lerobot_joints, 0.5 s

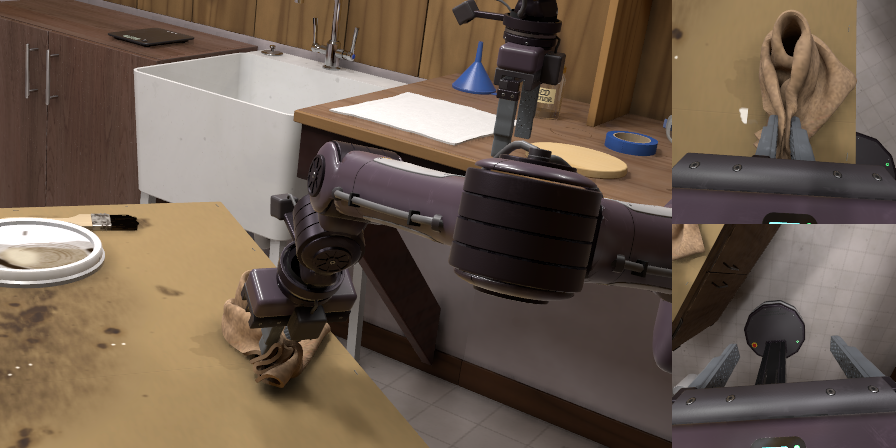R joints 153 31 -109 115 -84 54 167, 359 -109 1166, 0 0 -100, 0 -100 0, 110. L joints 119 60 -124 114 -46 5 100, 528 179 949, 36 -36 -86, -71 -71 0, 13. Torso joints 684. Camera 105 1173 1492, 33 -88 -34, -92 -38 11
{"right_j1.pos": 153.4, "right_j2.pos": 31.0, "right_j3.pos": -109.5, "right_j4.pos": 114.6, "right_j5.pos": -83.9, "right_j6.pos": 54.5, "right_j7.pos": 166.9, "right_grip.pos": 100, "left_j1.pos": 118.8, "left_j2.pos": 59.8, "left_j3.pos": -123.5, "left_j4.pos": 114.3, "left_j5.pos": -46.1, "left_j6.pos": 4.7, "left_j7.pos": 100.2, "left_grip.pos": 12, "t1.pos": 683.7}

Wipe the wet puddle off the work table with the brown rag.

{"right_j1.pos": 153.2, "right_j2.pos": 30.8, "right_j3.pos": -109.7, "right_j4.pos": 114.3, "right_j5.pos": -83.9, "right_j6.pos": 54.4, "right_j7.pos": 166.8, "right_grip.pos": 100, "left_j1.pos": 118.1, "left_j2.pos": 61.1, "left_j3.pos": -123.8, "left_j4.pos": 109.5, "left_j5.pos": -46.8, "left_j6.pos": 7.9, "left_j7.pos": 95.2, "left_grip.pos": 6, "t1.pos": 683.6}
